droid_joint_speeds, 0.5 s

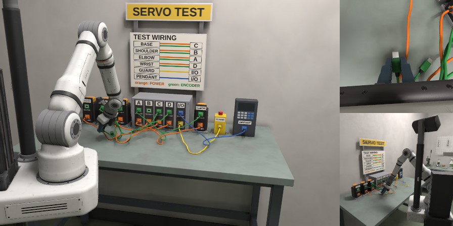R joints -66 39 113 78 31 -145, 187 554 54, -34 49 -80, 67 72 16, 16. Torso joints 535. Base. Camera 198 -933 557, 23 94 -27, 97 -23 2

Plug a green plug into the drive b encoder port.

[-0.15, -0.19, -0.08, -0.86, 0.01, 1.36, 1.00, 0.000, 0.000, 0.000, 0.000]
